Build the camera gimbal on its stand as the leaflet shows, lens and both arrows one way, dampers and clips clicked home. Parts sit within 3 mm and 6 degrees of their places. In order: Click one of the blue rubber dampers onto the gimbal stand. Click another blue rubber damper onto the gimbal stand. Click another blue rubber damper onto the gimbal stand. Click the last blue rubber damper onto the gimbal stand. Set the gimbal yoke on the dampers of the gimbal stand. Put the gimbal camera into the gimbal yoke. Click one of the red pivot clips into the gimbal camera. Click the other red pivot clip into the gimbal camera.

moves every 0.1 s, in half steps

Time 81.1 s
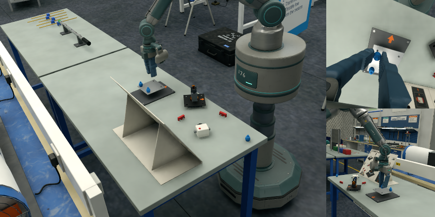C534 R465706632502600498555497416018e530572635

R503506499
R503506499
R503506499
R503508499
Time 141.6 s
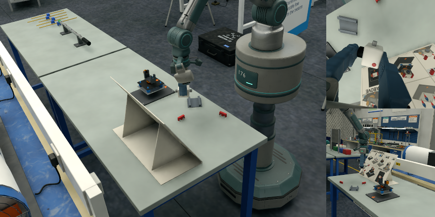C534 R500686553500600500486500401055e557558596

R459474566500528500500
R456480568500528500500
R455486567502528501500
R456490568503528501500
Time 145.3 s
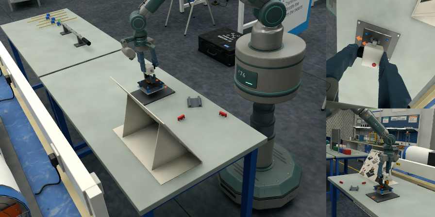C534 R456690618500600500416500445055e533569627

R503506499
R503506499
R503506499
R503506499
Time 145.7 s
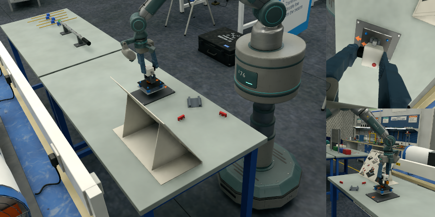C534 R456692618500600500416500446055e532570627

R504504500
hold
hold
hold
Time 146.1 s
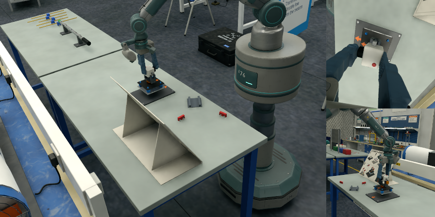C534 R457693618500600500416500446055e532570627

R501498498
R501500498
R504504498500502500500
R504504500
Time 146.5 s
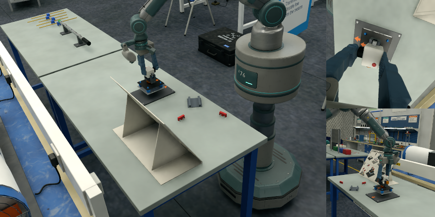C534 R456694618500600500416500446055e532571627

R504504500
R503502499
R503502499
R503502499
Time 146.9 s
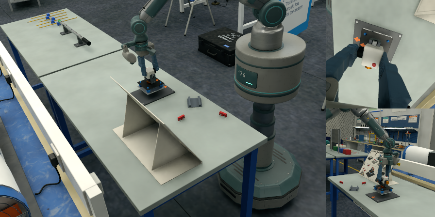C534 R457695618500600500416500446055e531571627

R503504499
R503504499
R503502499
R503502499
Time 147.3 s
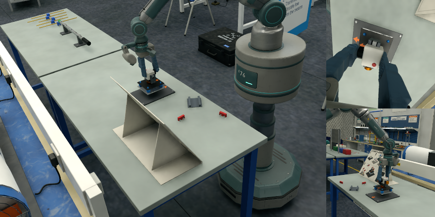C534 R456697618500600500416500446055e531572627

hold
R503500499
R503500499
R503502499
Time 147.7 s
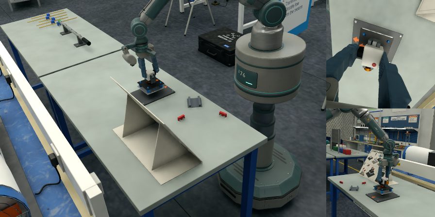C534 R456698618500600500416500446055e530573627

R503502499
R503502499
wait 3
R503500499
R503502499
hold
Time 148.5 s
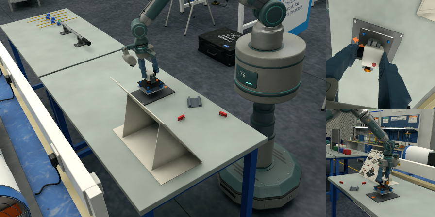C534 R456699618500600500416500446055e530573627

hold
R503502499500500500500
hold
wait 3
R503498499500500500515
